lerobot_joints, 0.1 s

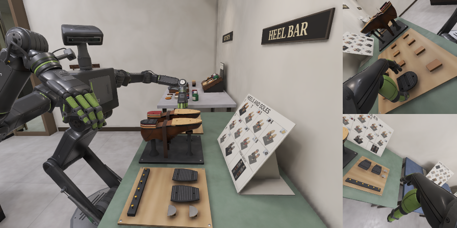R joints 46 76 1 107 79 -104 16, 399 -449 1123, 0 0 -100, 100 0 0, 96, tips 15 -12 123, 21 106 124, 4 106 125, -13 107 122, -28 104 102. L joints 57 80 -68 73 127 -77 -93, 400 476 849, 1 -2 -100, -23 97 -2, 64, tips 15 -8 124, 24 -86 125, 6 -86 126, -10 -40 66, -22 -39 60. Torso joints 380. Base. Camera 771 -802 1285, -31 89 -32, 95 32 -4
{"right_j1.pos": 45.7, "right_j2.pos": 75.8, "right_j3.pos": 1.2, "right_j4.pos": 106.7, "right_j5.pos": 79.2, "right_j6.pos": -103.6, "right_j7.pos": 16.4, "right_grip.pos": 100, "right_thumb_x.pos": 15.0, "right_thumb_y.pos": -12.0, "right_thumb_z.pos": 123.1, "right_index_x.pos": 21.1, "right_index_y.pos": 105.6, "right_index_z.pos": 124.2, "right_middle_x.pos": 3.9, "right_middle_y.pos": 106.2, "right_middle_z.pos": 125.3, "right_ring_x.pos": -12.5, "right_ring_y.pos": 106.7, "right_ring_z.pos": 121.6, "right_little_x.pos": -28.1, "right_little_y.pos": 104.3, "right_little_z.pos": 102.2, "left_j1.pos": 57.3, "left_j2.pos": 79.8, "left_j3.pos": -68.5, "left_j4.pos": 73.3, "left_j5.pos": 126.9, "left_j6.pos": -76.9, "left_j7.pos": -92.9, "left_grip.pos": 66, "left_thumb_x.pos": 14.8, "left_thumb_y.pos": -7.5, "left_thumb_z.pos": 124.4, "left_index_x.pos": 24.2, "left_index_y.pos": -85.9, "left_index_z.pos": 125.3, "left_middle_x.pos": 6.5, "left_middle_y.pos": -86.1, "left_middle_z.pos": 125.5, "left_ring_x.pos": -10.1, "left_ring_y.pos": -40.5, "left_ring_z.pos": 65.8, "left_little_x.pos": -21.8, "left_little_y.pos": -39.0, "left_little_z.pos": 59.8, "t1.pos": 379.9, "forward.pos": 0.0, "left.pos": 0.0, "turn_left.pos": 0.0}

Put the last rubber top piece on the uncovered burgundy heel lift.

{"right_j1.pos": 45.8, "right_j2.pos": 75.8, "right_j3.pos": 1.1, "right_j4.pos": 106.7, "right_j5.pos": 79.2, "right_j6.pos": -103.6, "right_j7.pos": 16.4, "right_grip.pos": 100, "right_thumb_x.pos": 14.9, "right_thumb_y.pos": -11.9, "right_thumb_z.pos": 123.1, "right_index_x.pos": 21.1, "right_index_y.pos": 105.6, "right_index_z.pos": 124.3, "right_middle_x.pos": 3.9, "right_middle_y.pos": 106.2, "right_middle_z.pos": 125.3, "right_ring_x.pos": -12.6, "right_ring_y.pos": 106.7, "right_ring_z.pos": 121.6, "right_little_x.pos": -28.2, "right_little_y.pos": 104.3, "right_little_z.pos": 102.2, "left_j1.pos": 56.9, "left_j2.pos": 79.8, "left_j3.pos": -68.6, "left_j4.pos": 73.4, "left_j5.pos": 126.9, "left_j6.pos": -76.3, "left_j7.pos": -93.1, "left_grip.pos": 67, "left_thumb_x.pos": 15.0, "left_thumb_y.pos": -7.2, "left_thumb_z.pos": 124.3, "left_index_x.pos": 24.2, "left_index_y.pos": -86.5, "left_index_z.pos": 125.3, "left_middle_x.pos": 6.5, "left_middle_y.pos": -86.7, "left_middle_z.pos": 125.5, "left_ring_x.pos": -10.2, "left_ring_y.pos": -40.6, "left_ring_z.pos": 65.7, "left_little_x.pos": -21.6, "left_little_y.pos": -39.2, "left_little_z.pos": 59.6, "t1.pos": 379.9, "forward.pos": -0.1, "left.pos": 0.1, "turn_left.pos": 0.0}
